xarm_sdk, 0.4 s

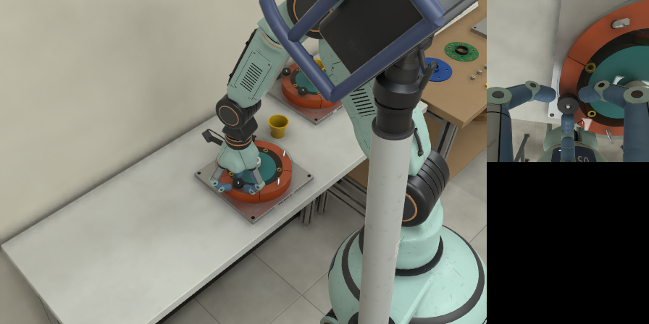R 356 26 891, 0 0 -100, -48 -88 0, 33, tips 0 -25 132, 22 11 132, -21 12 132. Base. Camera -211 755 1932, 42 -55 -72, -79 -61 1
arm.set_servo_cartesian([355.5, 25.8, 891.3, -179.8, 0.0, -28.7])
arm.set_gripper_position(199)
arm.move_thumb(0.0, -25.5, 132.3)
arm.move_index(21.7, 11.3, 131.9)
arm.move_middle(-20.7, 12.0, 131.6)
base.move(0.0, 0.0, 0.0)

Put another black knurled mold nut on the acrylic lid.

arm.set_servo_cartesian([355.5, 25.7, 894.3, -179.9, 0.0, -28.8])
arm.set_gripper_position(218)
arm.move_thumb(0.0, -26.2, 132.3)
arm.move_index(23.5, 13.5, 132.2)
arm.move_middle(-23.0, 13.2, 132.6)
base.move(-0.1, -0.2, 0.0)
